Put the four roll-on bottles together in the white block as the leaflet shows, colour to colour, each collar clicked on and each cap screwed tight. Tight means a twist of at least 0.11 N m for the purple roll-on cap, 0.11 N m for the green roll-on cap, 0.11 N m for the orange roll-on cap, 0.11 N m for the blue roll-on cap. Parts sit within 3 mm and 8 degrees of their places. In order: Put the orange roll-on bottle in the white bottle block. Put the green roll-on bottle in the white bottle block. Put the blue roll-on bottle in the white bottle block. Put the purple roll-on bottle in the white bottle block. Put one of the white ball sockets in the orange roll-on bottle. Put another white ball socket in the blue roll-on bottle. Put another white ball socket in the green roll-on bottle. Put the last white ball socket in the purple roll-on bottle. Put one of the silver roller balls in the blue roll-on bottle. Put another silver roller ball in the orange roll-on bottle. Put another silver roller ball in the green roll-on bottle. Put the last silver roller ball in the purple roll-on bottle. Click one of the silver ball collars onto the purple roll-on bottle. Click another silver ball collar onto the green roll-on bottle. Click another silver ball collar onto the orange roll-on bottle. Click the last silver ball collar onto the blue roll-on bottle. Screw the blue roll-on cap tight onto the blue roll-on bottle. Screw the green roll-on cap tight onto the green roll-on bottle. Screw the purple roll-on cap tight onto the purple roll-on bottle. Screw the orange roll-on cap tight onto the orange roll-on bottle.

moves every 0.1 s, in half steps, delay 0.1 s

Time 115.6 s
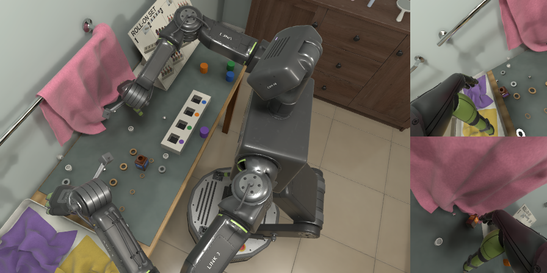C560 R443723410513597519442492581096t515488623i521606624m504606625r487607622l472604602e494658442 L424699306500600500597500476096t515512623i521394624m504394625r487393622l472396602e494677245

R486534498509524498500
R488530499506520500500
R492522500504514501500
R496512501504508501500
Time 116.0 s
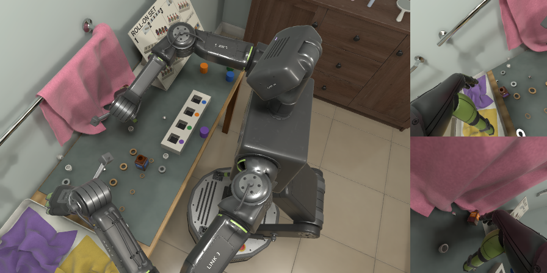C560 R440730409518596522457488590096t515488623i521606624m504606625r487607622l472604602e490665432 L424699306500600500597500476096t515512623i521394624m504394625r487393622l472396602e494677245

R500504500502504501500
hold
R504498501
hold
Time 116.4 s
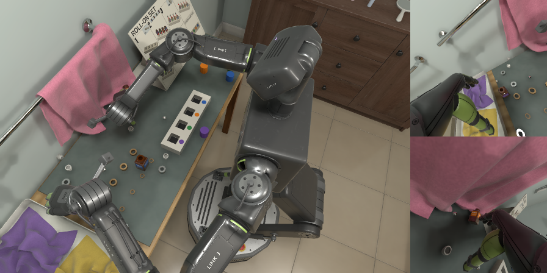C560 R439732409519596522461486591096t515488623i521606624m504606625r487607622l472604602e489667430 L424699306500600500597500476096t515512623i521394624m504394625r487393622l472396602e494677245

hold
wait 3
R503496503
hold
hold
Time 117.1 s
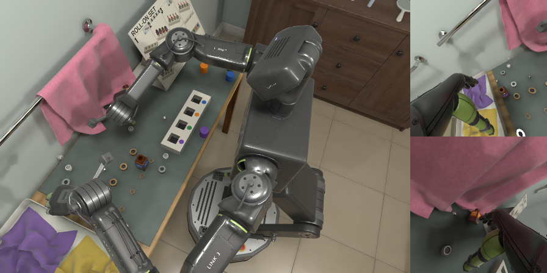C560 R439732409519596522461486591096t515488623i521606624m504606625r487607622l472604602e489666430 L424699306500600500597500476096t515512623i521394624m504394625r487393622l472396602e494677245

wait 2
Ri501500500r500492501l500499501
Ri502500500m501500500r500462496l502480507
Rm502500500r502437471l505448499
Ri502500500r502445450l507437472
Rr502471451l505457452
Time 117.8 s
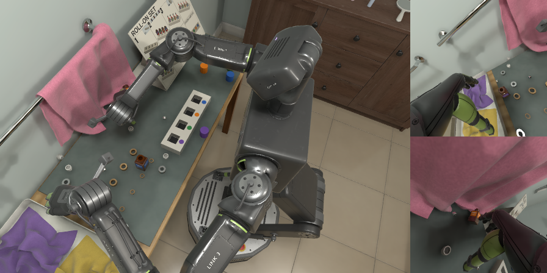C560 R439732409519596522461486591096t515488623i523605624m505606625r487568617l473582609e489666430 L424699306500600500597500476096t515512623i521394624m504394625r487393622l472396602e494677245

Rr501494471
Rl500500481
Rr501501497
R503498503500498500500t500511501i500485501m500488500l501500498
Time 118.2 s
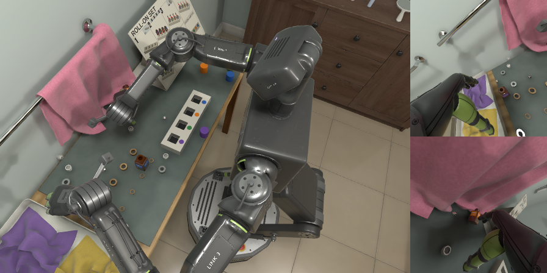C560 R439732409519596522461486591096t515488623i524605624m506606625r490539568l478539562e489666430 L424699306500600500597500476096t515512623i521394624m504394625r487393622l472396602e494677245

R505498505500494500500t500512501r500501499
R504498509502488501500t500513501i500487500m500488500
R503500513501480502500t500511500i500497500m500489500
R504502516503472503500t500506500i500496500m500495500
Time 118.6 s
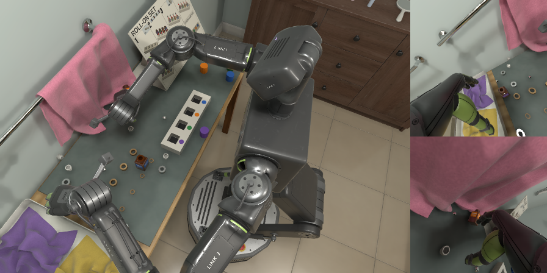C560 R439732410518595524457486589078t515499624i524590625m506595625r490540566l479539560e489666432 L424699306500600500597500476096t515512623i521394624m504394625r487393622l472396602e494677245

R505502520504468501500t500505500m500495500
R505502520504466501500t500505500i500496500l500500499
R506500518505464503500t501517499i499492500m500492499r500500497l500500498
R506500518505464503500t500506500i500497500m500497500r500500499l500500499
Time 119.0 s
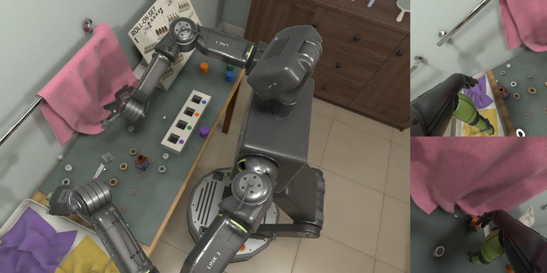C560 R439733414511595530438483576065t515507624i524587625m506588625r490540566l479539560e492663439 L424699306500600500597500476096t515512623i521394624m504394625r487393622l472396602e494677245

R505502520503464503500t500496500i500502500m501501500r500500501
R505504520504464501500r500500502l500500501
R505502522504466501500
R503502519503466503500
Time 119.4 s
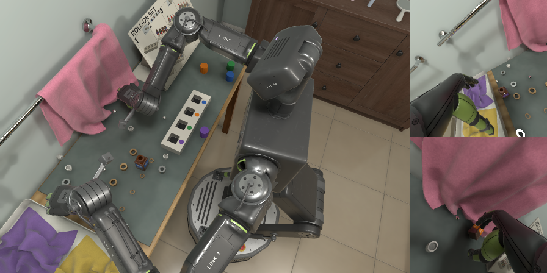C560 R440734418500594535420479556061t515509624i524586626m506586625r490540566l479539559e495659447 L424699306500600500597500476096t515512623i521394624m504394625r487393622l472396602e494677245

R503502519503464503500
R505502522506464502500
R506500524504464501500
R506500524503466503500
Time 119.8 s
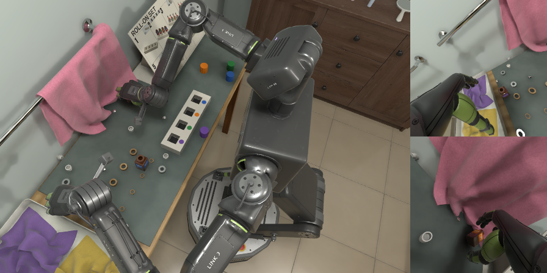C560 R440735422489592537408477532065t515507624i524587626m507587625r490540566l479539560e500657456 L424699306500600500597500476096t515512623i521394624m504394625r487393622l472396602e494677245

R506502524503466503500
R505502522503464503500
R503500519503464503500
R505500520504464501500e541514548
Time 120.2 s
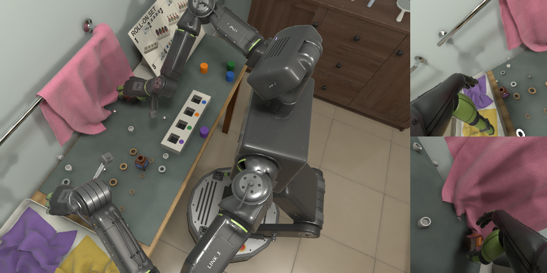C560 R440735427478591535403474505065t515507624i524587626m507587625r490540566l479539560e507655465 L424699306500600500597500476096t515512623i521394624m504394625r487393622l472396602e494677245

R505502520504466501500e546528553
R505502522503464503500
R503502521503464503500e550526546
R505502520503464503500e561552553
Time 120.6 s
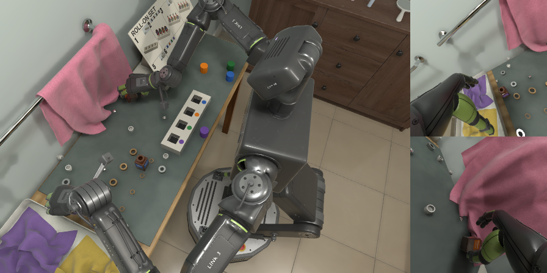C560 R440736431468590531406474479065t515507624i524587626m507587625r490540566l479539560e517659475 L424699306500600500597500476096t515512623i521394624m504394625r487393622l472396602e494678245

R507504522503466503500e562558549
R505502522503468503500e549538533
R504502517503470503500e538522522
R502502515501476502500
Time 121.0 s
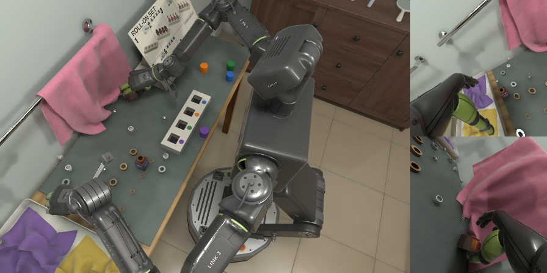C560 R440737435459588524415473454065t515507624i524587626m507587625r490540566l479539560e528668485 L424699306500600500597500476096t515512623i521394624m504394625r487393622l472396602e494677245

R501500511502484501500e516508508
hold
R501498502500498500500
hold
